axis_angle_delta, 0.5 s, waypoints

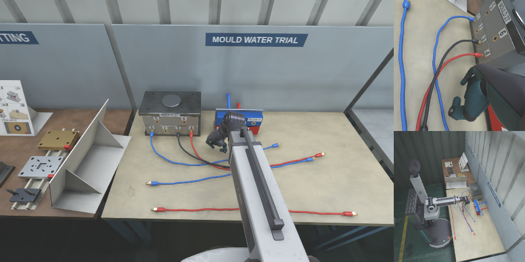R 589 83 58, -15 -25 -96, 56 77 -29, 15, tips 17 24 104, 17 71 105, 6 36 86, -9 31 78, -18 32 70. Base. Camera 32 173 822, 66 1 -75, 2 -100 0

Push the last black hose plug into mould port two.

position: -1.4 -3.4 -0.3; rotation: 0.03 0.05 1.00 35.0; gripper: 1.4; thumb: 0.0 -0.1 0.0; index: 0.0 0.0 0.0; middle: 0.0 0.0 0.0; ring: 0.0 -0.1 -0.1; little: 0.0 0.0 0.0
base: 0.0 0.0 0.0
